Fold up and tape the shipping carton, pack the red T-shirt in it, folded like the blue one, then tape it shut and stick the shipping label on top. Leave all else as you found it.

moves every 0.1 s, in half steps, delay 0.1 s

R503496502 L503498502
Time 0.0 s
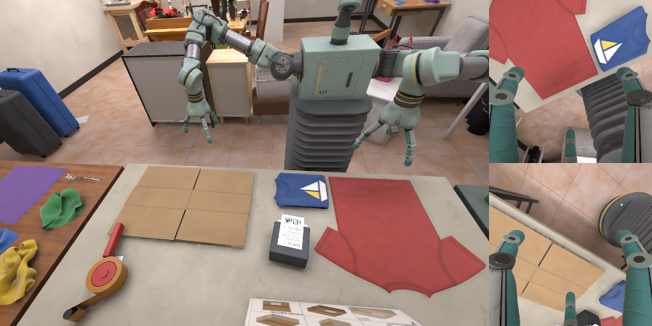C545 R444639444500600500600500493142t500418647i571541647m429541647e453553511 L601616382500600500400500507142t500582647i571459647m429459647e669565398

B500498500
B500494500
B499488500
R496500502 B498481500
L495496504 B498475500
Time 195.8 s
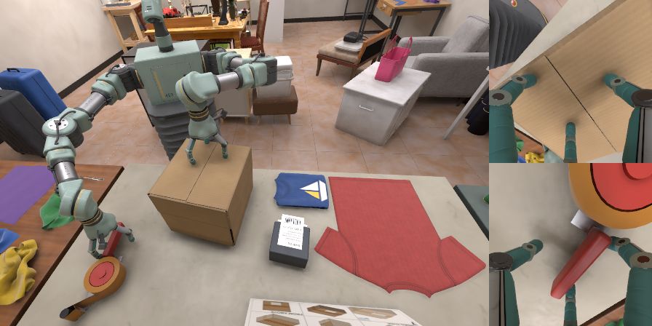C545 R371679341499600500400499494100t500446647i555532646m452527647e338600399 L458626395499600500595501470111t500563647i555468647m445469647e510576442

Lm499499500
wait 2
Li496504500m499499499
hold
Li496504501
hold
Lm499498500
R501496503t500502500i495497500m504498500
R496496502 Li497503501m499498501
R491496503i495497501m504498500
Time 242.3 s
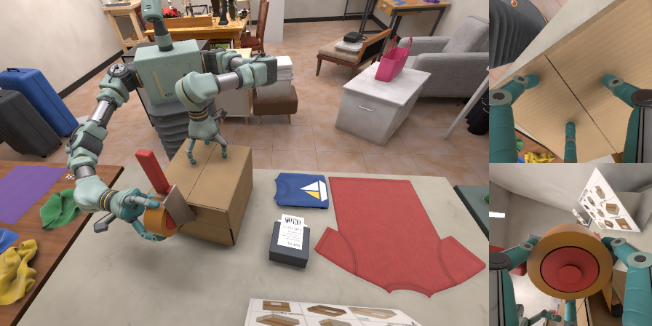C545 R442615328597500474505598520099t500441646i551527647m452528646e345617401 L458626394499600500596501471106t500561646i553470646m447469646e510576442

R506480509t501531496m527468491
R506480509t501531496
R506480509t501531496
R505480511t501532496
R505480511t501532496
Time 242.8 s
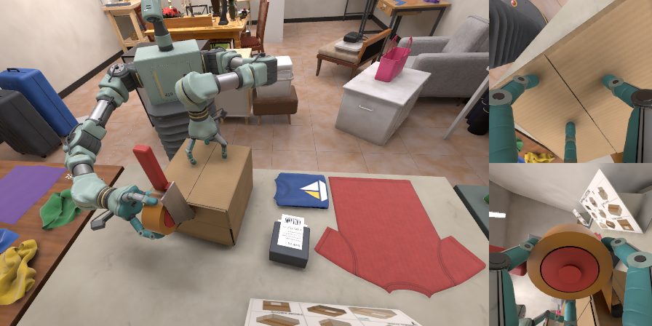C545 R442612328597500474505598520099t500441646i551527646m451528646e344615401 L458626394499600500596501471106t500561646i553470646m447469646e510576442

R505480511t501532496
R506478509t501531496
R506478509t501531496m526468491
R506480509t501532496
R506484509t501532496
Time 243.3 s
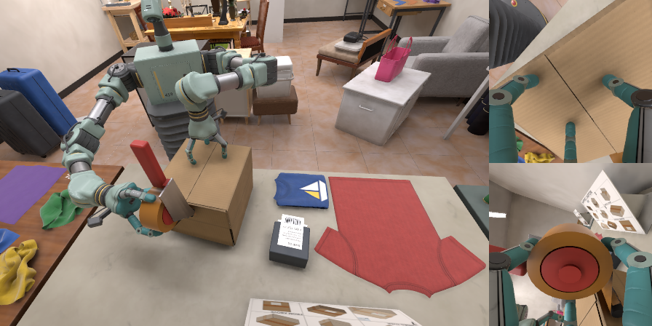C545 R442609328597500474505598520099t500441646i551527646m451528646e344613400 L458626394499600500596501471106t500561646i553470646m447469646e510576442

R506488509t502532496i458482490
R506490509t502532496
Rt502531496
Rt502531496
Rt502531496
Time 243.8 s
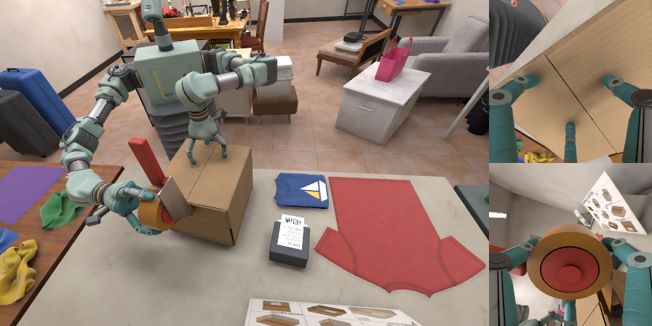C545 R442607327597500474505598520099t500441646i551528647m451528646e344613400 L458626394499600500596501471106t500561646i553470646m447469646e510576442

Rt502532496
Rt502532496
Rt502531496m526468491
R505494511t502531496
Rt502531496
R505492511t502532496i458482490
Rt502532496
R507490512t502532496
R507490512t502531496
R507488512t502531496
R507488512t502532496m525467491
R507486512t502532496
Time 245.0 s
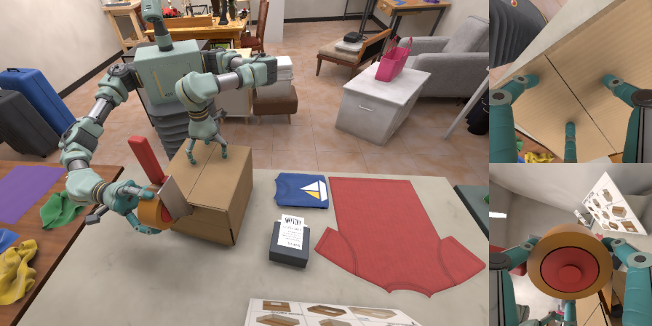C545 R442607328597500474505598520099t500441646i551528647m451528646e343612400 L458626394499600500596501471106t500561646i553470646m447469646e510576442

R507486512t502532496
R507484512504498498500t502532496
R505484511t502532496
R507484512t502532496
R505482513503498499500t502532496
